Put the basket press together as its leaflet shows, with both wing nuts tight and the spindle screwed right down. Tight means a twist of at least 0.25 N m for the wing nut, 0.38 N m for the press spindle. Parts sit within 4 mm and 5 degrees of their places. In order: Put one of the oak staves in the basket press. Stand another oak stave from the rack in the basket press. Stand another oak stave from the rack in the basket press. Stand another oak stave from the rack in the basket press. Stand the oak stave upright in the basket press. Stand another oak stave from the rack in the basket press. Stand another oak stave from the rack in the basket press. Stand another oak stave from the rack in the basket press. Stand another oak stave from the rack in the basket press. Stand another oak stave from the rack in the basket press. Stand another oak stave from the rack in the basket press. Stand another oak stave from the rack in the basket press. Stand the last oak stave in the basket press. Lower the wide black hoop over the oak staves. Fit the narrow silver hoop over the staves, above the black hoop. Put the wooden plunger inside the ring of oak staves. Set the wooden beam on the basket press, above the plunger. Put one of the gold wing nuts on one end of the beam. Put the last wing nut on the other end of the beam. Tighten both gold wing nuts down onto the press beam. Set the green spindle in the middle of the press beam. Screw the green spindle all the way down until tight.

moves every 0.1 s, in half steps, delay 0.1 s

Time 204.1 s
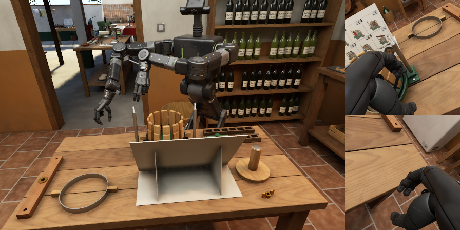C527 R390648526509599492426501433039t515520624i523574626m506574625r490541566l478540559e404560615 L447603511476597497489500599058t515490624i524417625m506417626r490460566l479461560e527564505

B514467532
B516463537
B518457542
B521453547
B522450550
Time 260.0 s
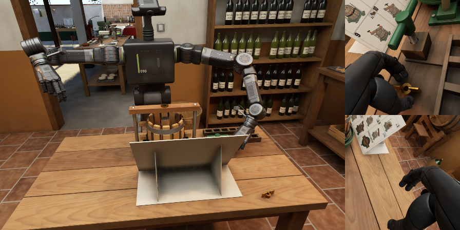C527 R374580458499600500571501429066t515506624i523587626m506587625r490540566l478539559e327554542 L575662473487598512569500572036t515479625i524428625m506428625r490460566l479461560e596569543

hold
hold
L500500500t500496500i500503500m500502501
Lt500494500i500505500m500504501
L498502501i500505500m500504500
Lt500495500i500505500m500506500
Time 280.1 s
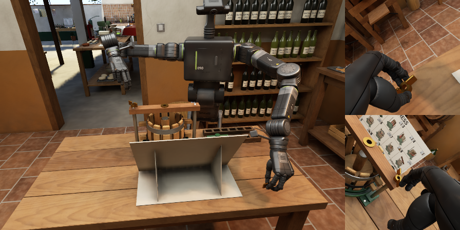C527 R438580493499600500550501414066t515506624i523587626m506587625r490540566l478539559e414553586 L588649403483599499494501600013t514468624i525442626m506440625r490457556l478458551e635567487

L471436586
L467428588500498500500
L464426585500498500500e534456515
L457426583500496500500t504481494i497511496e524458512
L454426582e511462506
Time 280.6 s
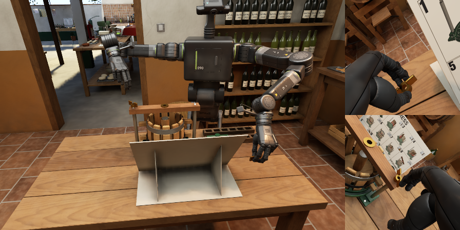C527 R438580493499600500550501414066t515506624i523587626m506587625r490540566l478539559e414554586 L579631424484599497492502600013t514468624i525442626m506440625r490457556l478458551e647556491

L450426577500498500500e503464503
L450424571500498500500e493464498
L446422570500498500500e481460495
L443420569500498500500e473456491
L438420567500498500500e463454488
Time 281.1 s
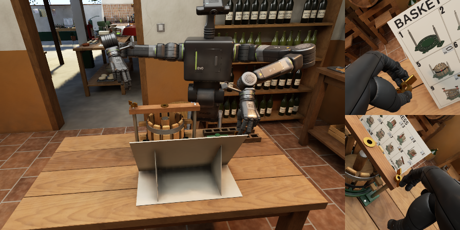C527 R438579493499600500550500414066t515506624i523587626m506587625r490540566l478539559e414553587 L565612442483598495489503599013t515468624i524442626m506440625r490457556l478458551e645546491

L436432568502498499500e451462485
L426428565e442454484
L425440566
L420440565
L420450570
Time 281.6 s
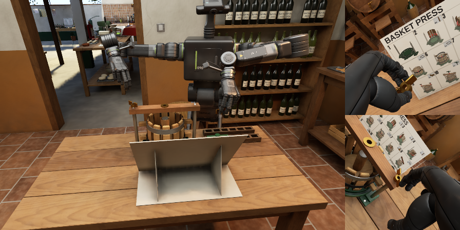C527 R438580493499600500550501414066t515506624i523587626m506587625r490540566l478539559e414553586 L546596459484599496488503599013t515468624i524442626m506440625r490457556l478458551e630536487

L418462572e410466490
L421476573e405470494
L437490565
L452498553
L466510541
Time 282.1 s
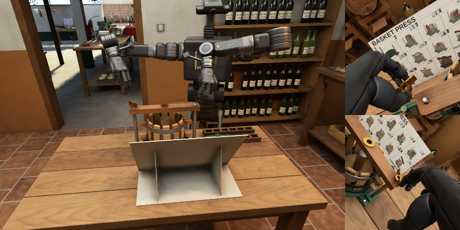C527 R438580494499600500550500414066t515506624i523587626m506587625r490540566l478539559e414553586 L528591476484599496488503599013t515468624i524442626m506440625r490457556l478458551e609530485

L476516533
L486512520
hold
hold
hold
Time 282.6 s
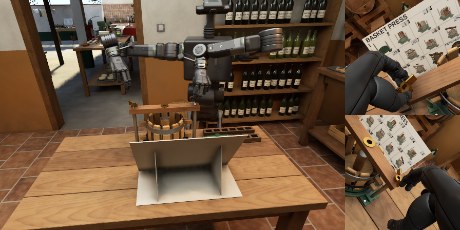C527 R438580494499600500550501414066t515506624i523587626m506587625r490540566l478539559e414553586 L524593480484599496488502599013t515468624i524442626m506440625r490457556l478458551e603531485

Li497512495
hold
hold
L503498501500498500500
hold
